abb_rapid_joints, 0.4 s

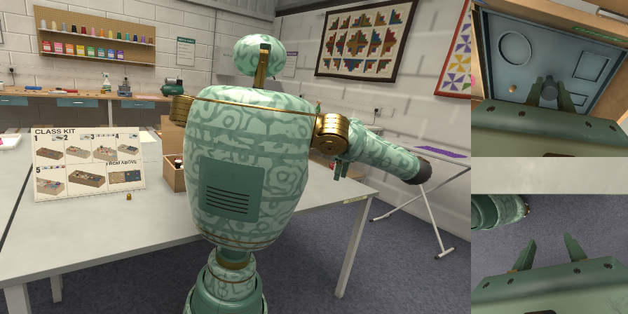R joints 45 67 -34 124 129 -134 36, 378 -343 992, 0 -1 -100, 87 -50 0, 55. L joints 79 21 -80 59 -138 101 53, 595 171 886, 0 0 -100, 73 -68 0, 27. Torso joints 341. Base. Camera -754 -169 1368, 92 24 -31, 29 -95 10
T_ROB_R: MoveAbsJ [45.1,67.3,-33.8,124.4,128.7,-134.4,36.4], vmax, fine, tool0;
T_ROB_R: g_MoveTo 55.4;
T_ROB_L: MoveAbsJ [78.6,20.5,-79.8,58.9,-137.9,101.5,53.1], vmax, fine, tool0;
T_ROB_L: g_MoveTo 27.4;
Set_torso [341.0];
Set_base [0.0,0.0,0.0];

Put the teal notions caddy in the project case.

T_ROB_L: MoveAbsJ [78.6,20.6,-79.8,59.0,-137.9,101.6,53.2], vmax, fine, tool0;
T_ROB_L: g_MoveTo 44.4;
